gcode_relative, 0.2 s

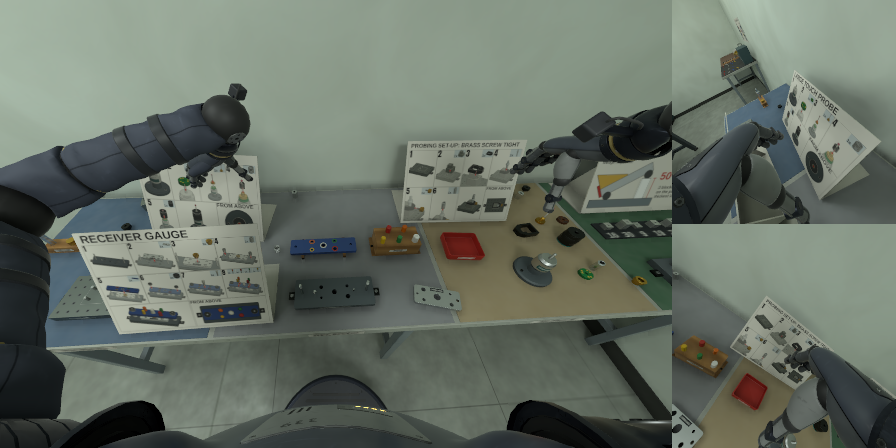R 489 -405 370, 0 0 -100, 100 0 0, 96, tips 15 -12 123, 21 106 124, 4 106 125, -13 107 122, -28 104 102. L 586 281 320, 30 -3 -95, -9 -100 0, 96, tips 15 12 123, 21 -106 124, 4 -106 125, -13 -107 122, -28 -104 102. Base. Head 0 50. Camera 131 3 676, 64 0 -77, 0 -100 0

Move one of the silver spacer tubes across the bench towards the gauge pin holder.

M100 (base) 49.5 -2.3 -5.8
